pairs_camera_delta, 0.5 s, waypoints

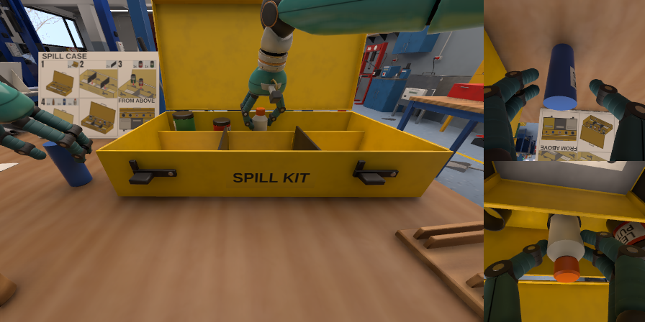R 53 -114 465, -7 62 78, -99 8 -15, 36, tips 0 -26 145, 12 27 147, -12 26 147. L -351 -16 309, -3 58 82, -100 3 -5, 64, tips 0 41 145, 12 -39 146, -12 -40 146. Base. Head 0 30. Camera 1065, 0 -87 -50

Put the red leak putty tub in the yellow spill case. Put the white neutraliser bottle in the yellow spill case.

R: position x=+2 y=+12 z=+6 grip=-14 thumb thumb_x=+0 thumb_y=+16 thumb_z=-5 index index_x=+0 index_y=-13 index_z=-3 middle middle_x=+0 middle_y=-13 middle_z=-4 | L: position x=+0 y=+0 z=+0 grip=+1 thumb thumb_x=+0 thumb_y=+0 thumb_z=+0 index index_x=+0 index_y=+0 index_z=+0 middle middle_x=+0 middle_y=-1 middle_z=+0 | base forward=+0 left=+0 turn_left=+0.0 | head pan=+0.5 tilt=-0.3
